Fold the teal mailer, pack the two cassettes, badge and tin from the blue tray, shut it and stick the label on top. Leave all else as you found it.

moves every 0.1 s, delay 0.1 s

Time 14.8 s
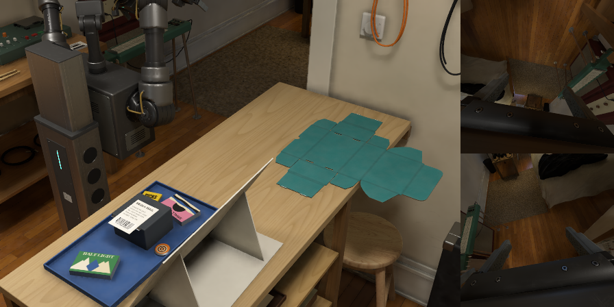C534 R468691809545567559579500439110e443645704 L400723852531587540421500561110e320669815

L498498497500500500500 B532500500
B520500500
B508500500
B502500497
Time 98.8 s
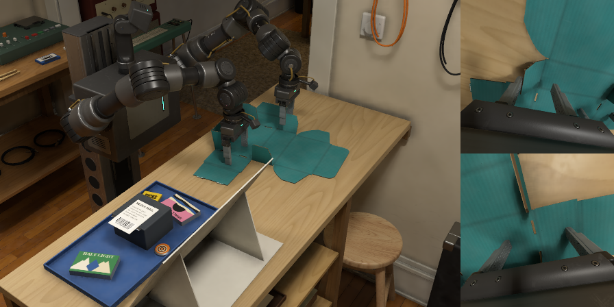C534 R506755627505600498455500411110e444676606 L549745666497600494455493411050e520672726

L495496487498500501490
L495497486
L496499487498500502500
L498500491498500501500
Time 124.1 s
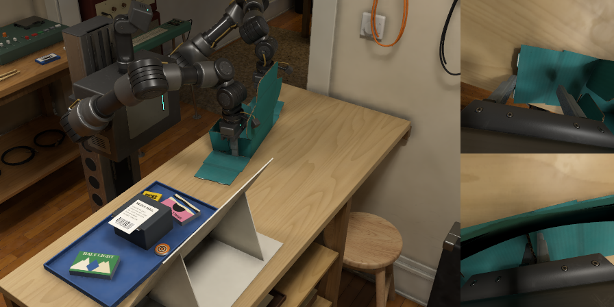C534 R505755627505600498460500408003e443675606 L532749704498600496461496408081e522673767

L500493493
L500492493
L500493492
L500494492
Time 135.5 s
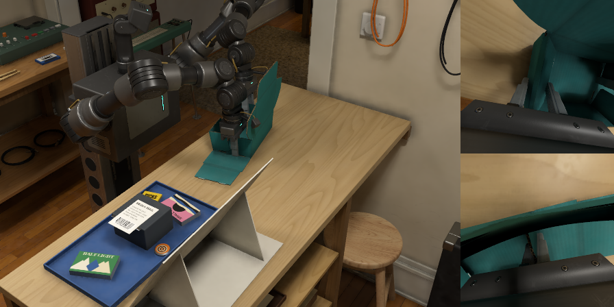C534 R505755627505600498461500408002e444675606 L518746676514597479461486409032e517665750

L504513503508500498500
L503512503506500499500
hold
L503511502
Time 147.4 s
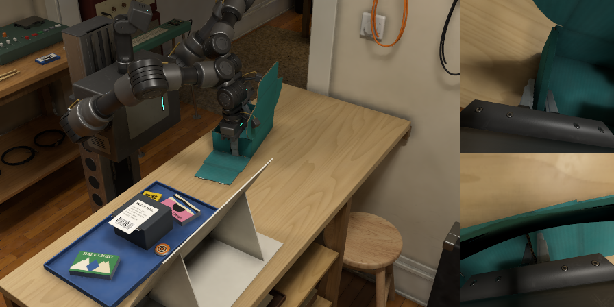C534 R506755628505600498460500408002e444675607 L521753678540590483461500408014e510659740

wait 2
L505506502
L505506504
L506507504
L506509503
L506510503
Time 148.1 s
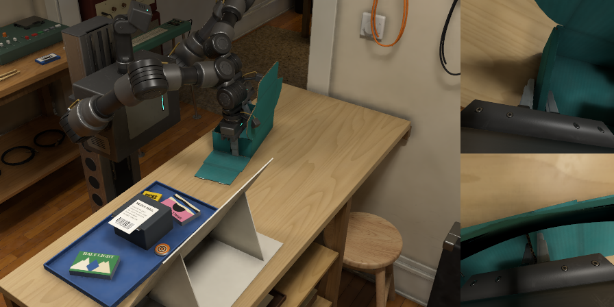C534 R506755628505600498460500408002e444675607 L521753678540590483461500408014e511660741

L505511503
hold
hold
hold
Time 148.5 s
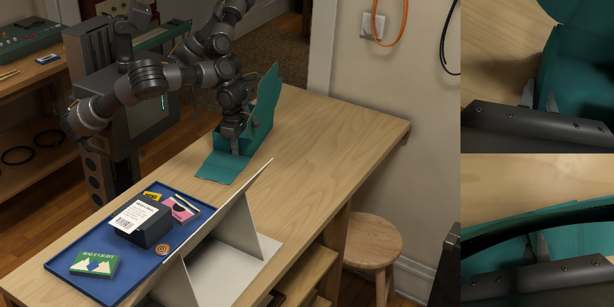C534 R506755628505600498460500408002e444675607 L521753678540590483461500408015e511660741

hold
L506509503500500499495
hold
L506509503500500499495
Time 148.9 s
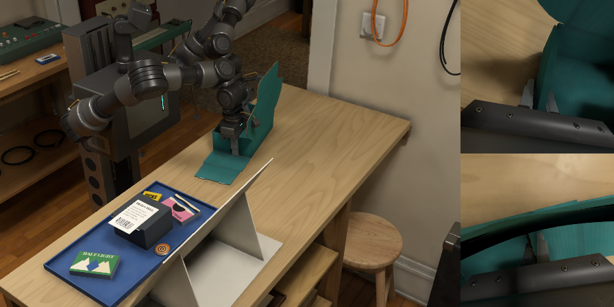C534 R506755628505600498460500408002e444675607 L521753678539590483461500408015e511660741

hold
hold
L506509503500500499495
hold
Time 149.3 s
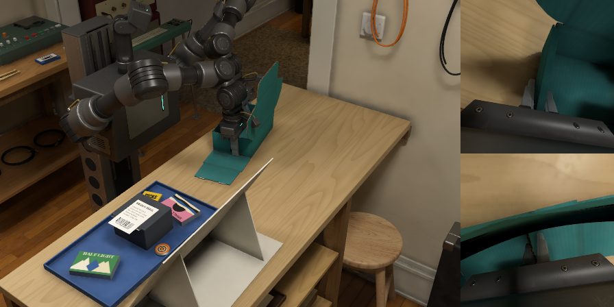C534 R506755628505600498460500408002e444675607 L521753678539590483460500408011e511660741

hold
L507509505500499499497
hold
L507509505500499499497
L506508504
L506508503
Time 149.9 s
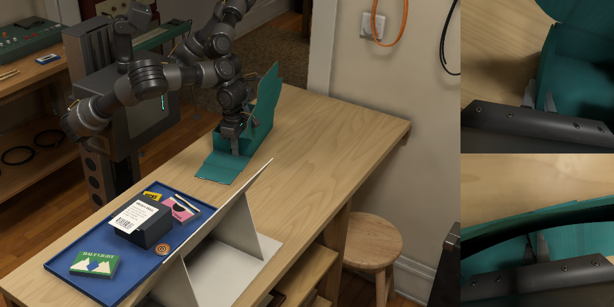C534 R506755628505600498460500408002e444675607 L521753678539590483460500408009e511660740

L505507502
L505506500
L505506499
hold
L504505498
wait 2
R501506500500498501515
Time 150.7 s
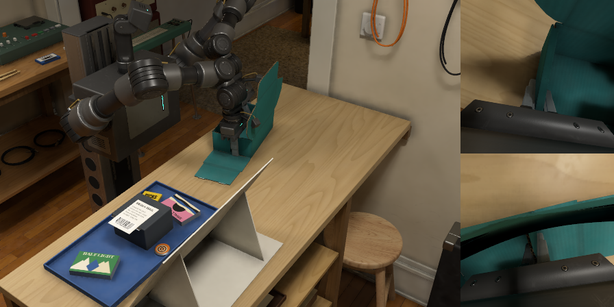C534 R506755628505600498460500408002e444675606 L521753678539590483460500408009e511660740

R501503500500498501514
hold
L504505499
hold
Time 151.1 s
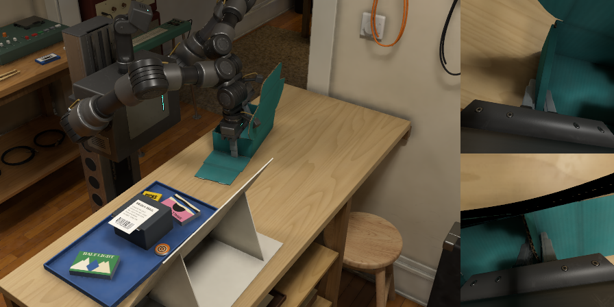C534 R506755628505600498461500408017e444675607 L521753678539590483460500408009e511660740

R501500500
R500489501501500501500
R499476501501500502504
R498468500501501502500
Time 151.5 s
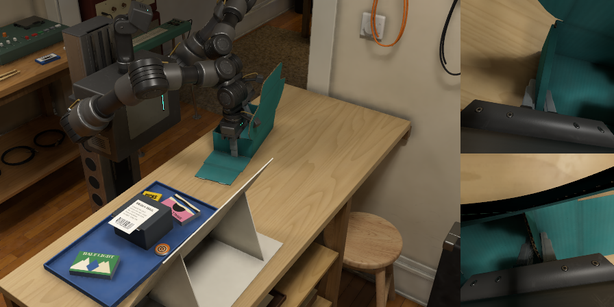C534 R505752628504600499461500408016e443673608 L522753677539590483460500408009e511660740

R498467500501501502506
R498468500501500502500e491483521
R498470500501499502512
R496479499500492502500
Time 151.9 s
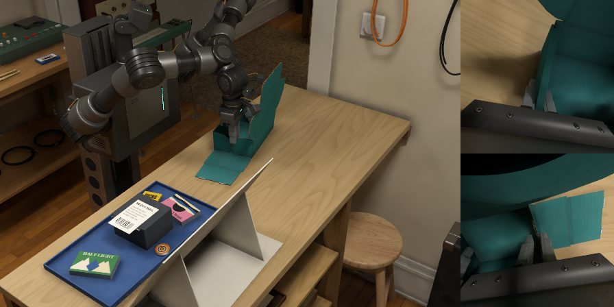C534 R504739628501600500461501408016e439666616 L522753677539590483460500408009e511660740

R493490496500485501518
R492497494500481500500
R492498494500480500506
R492499494500479500500
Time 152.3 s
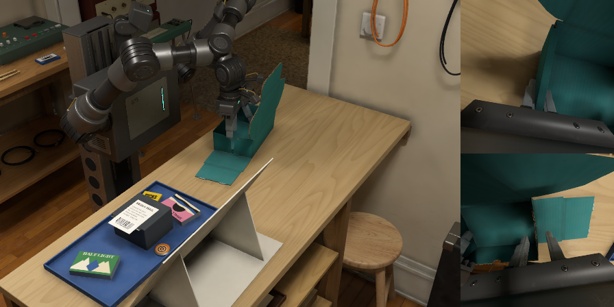C534 R501734627501600500480501402040e435663616 L522753677539590483461500408009e511660740

R492500495501479500506
R493500493501480500500
R494499493500480500506
R495499493500480500500
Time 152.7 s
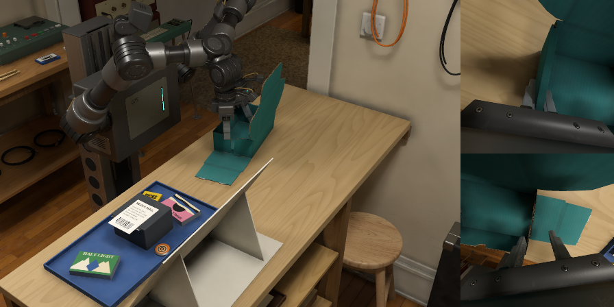C534 R497733625501600501509501400052e431661613 L522753677539590483461500408009e511660740

R495500492500480500506
R495501492500480500500e490493497
R495501492500480500506
R496500492500480500500
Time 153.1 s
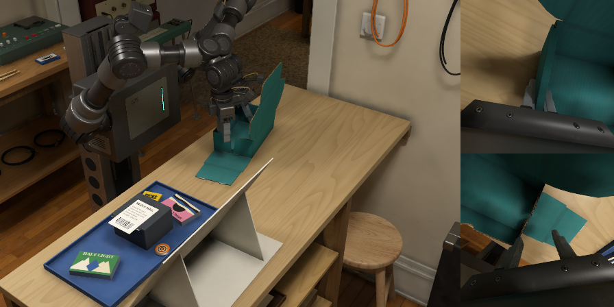C534 R495733622501600501537501407064e428658612 L522753677539590483461500408009e511660740

R497501491501480500506
R497501490501480499500
R497502490500480499506
R497503490500480500500
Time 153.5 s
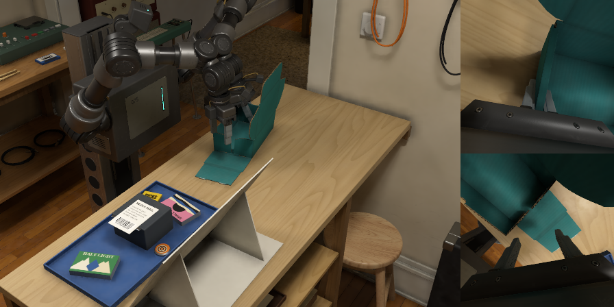C534 R493733618501600502562501422076e425657610 L522753677539590483461500408009e511660740

R498504489500480500504e497501493
R498504488500481500500
R497504488500481499500e497503490
R497505488500480499500
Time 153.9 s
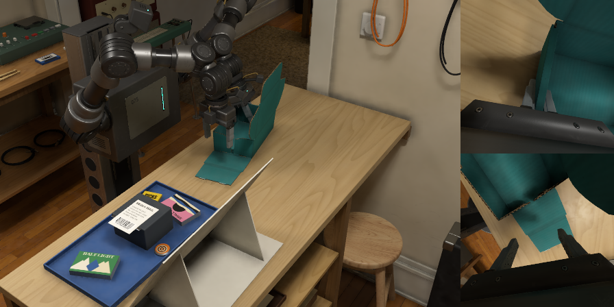C534 R491734614501600502581501442081e423657607 L522753677539590483461500408009e511660740

R498506488500480499500e498504489
R498506489500480500500e500504489
R498505491500480500500
R498505491500480499500e498503491
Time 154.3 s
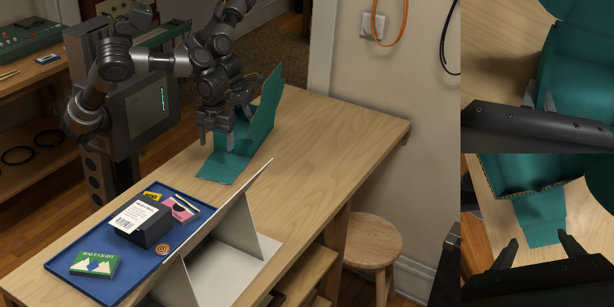C534 R490736610501600503594500467081e422659603 L522753677539590483461500408009e511660740

R498505492500480499500e499505489
R498506492500480500500
R499506492500480500500
R499507492500480499500e500505492
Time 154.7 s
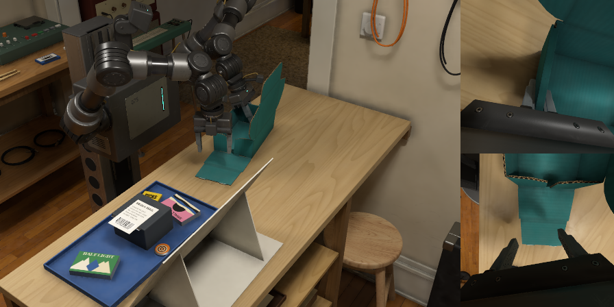C534 R489739606501600503600499495081e422660600 L522753677539590483461500408009e511660740

R500507493500480499500
R500508493500480499500
R501509493500480499500
R501509493500480499500e502507490
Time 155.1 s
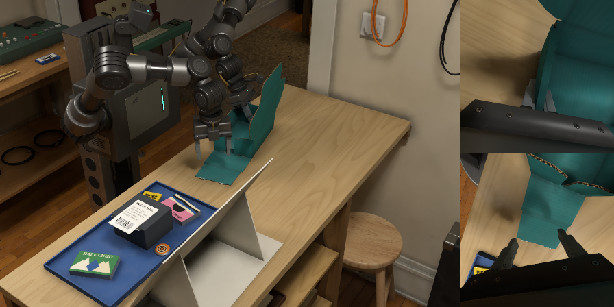C534 R488741604502600504597497524081e421662597 L522753677539590483461500408009e511660740

R501509493500481499500
R501509495500481499500
R501509497500480499500
R501509498500480499500e503507493
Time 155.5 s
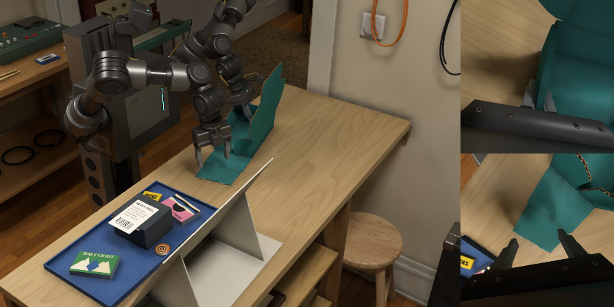C534 R488745601502600504587496550081e421664594 L522753677539590483461500408009e511660740

R501509498500480500500
R502508499500480499500
R502508500500480499500
R502508500500480499500e502504496
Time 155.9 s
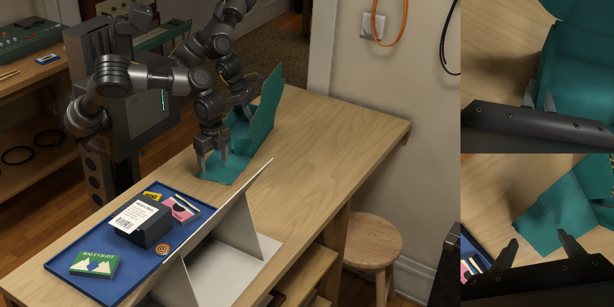C534 R488748601502600505569495572081e422666592 L522753677539590483461500408009e511660740

R501509499500480499500e504508492
R501509499500480499500
R501509499500481499500
R501505500500488499500
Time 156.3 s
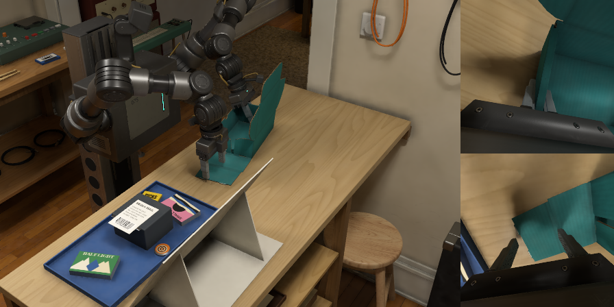C534 R488751601502600505546494589081e423668590 L522753677539590483461500408009e511660740

R501503500500495500500
hold
hold
hold
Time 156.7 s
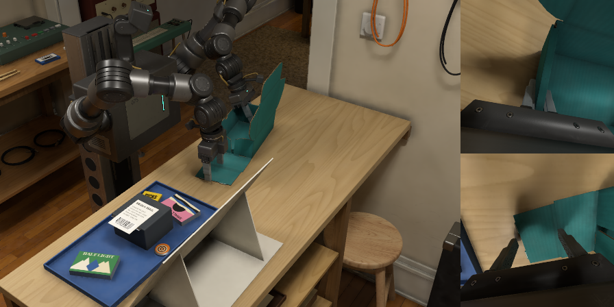C534 R488752601502600505539494592081e423668590 L522753677539590483461500408009e511660740

hold
R501500500
hold
R501499500
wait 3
